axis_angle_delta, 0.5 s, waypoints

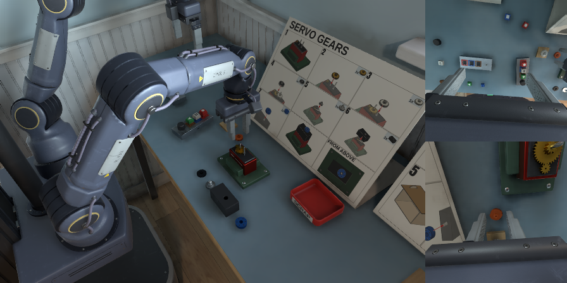R 517 -190 25, 0 0 -100, -100 1 0, 36. L 512 48 208, 0 0 -100, 0 -100 0, 110. Base. Camera 128 -775 662, 33 64 -69, 85 -53 -8

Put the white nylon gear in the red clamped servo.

right position: 0.3 2.7 3.6; rotation: -0.26 -0.47 0.84 0.5
left position: 0.0 0.0 0.0; rotation: 0.04 -1.00 -0.05 0.1
